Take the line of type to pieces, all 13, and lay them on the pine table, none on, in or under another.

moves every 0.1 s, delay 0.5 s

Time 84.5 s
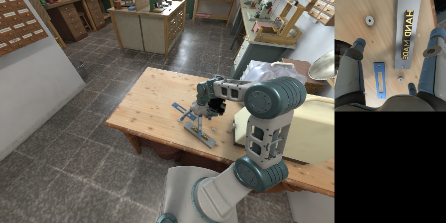C552 R549663360500600500400500497160t500410658i623500639m500590658r377500639e571557304

R516503470500482500500t500511500m500488500
R515502471499483500500t500511500m500488500
R513502473499483500500t500511500m500488500
R512502476500482500500t500511500m500488500
R510502480500482499500t500512500m500488500
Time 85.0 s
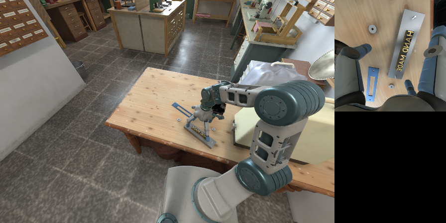C552 R554664349500600501404500472125t500428658i624500638m500572658r376500638e575553294

R508501484500483499500t500512500m500488500
R506501488499487500500t500512500m500488500
R505501490499490500500t500513500m500488500
R503500495t500513500m500487500
R501500498t500513500m500487500
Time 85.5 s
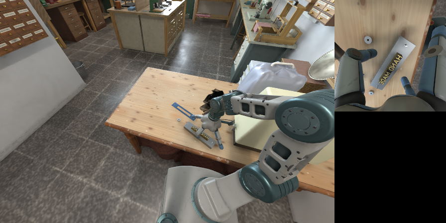C552 R562665335500600501418500442091t500445658i624500638m500555658r376500638e579551283

R500500500500500500500t500505498m500492498
Rt500520491i498500502m500471487r501500502
Rt500506498i499500500m500492497r499500500
Rt500519492i498500502m500474487r503500503
Rt500491504i501500499m500510505r500500499
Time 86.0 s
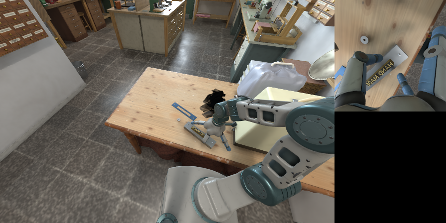C552 R564665330500600500431500428054t500465658i624500638m500537658r376500638e581550280

R500503500t500504499i499500501m500492498r502500502
R500509500t500488506i501500499m500517508r498500498
R499513501i501500499m500511505
R499512501
R500508500t500509501m500493502e498505504
